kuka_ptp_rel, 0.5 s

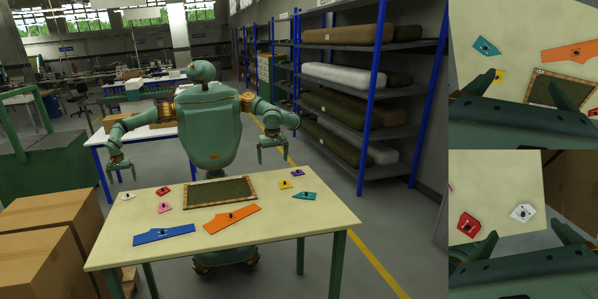R joints -54 63 53 122 109 -108 44, 249 -511 112, 0 0 -100, 1 -100 0, 110. L joints 75 40 -53 95 136 -150 109, 504 249 233, 0 0 -100, 1 -100 0, 110. Torso joints 367. Base. Camera 1559 -68 768, -92 9 -39, 13 99 -9

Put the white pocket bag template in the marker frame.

R: PTP_REL {A1 4.65, A2 -1.53, A3 -5.02, A4 -1.09, A5 -2.52, A6 -0.42, A7 1.00}
R: GRIP(68.5)
L: PTP_REL {A1 0.25, A2 0.04, A3 -0.14, A4 0.01, A5 0.21, A6 -0.03, A7 0.11}
SET_torso({t1 -1.0})
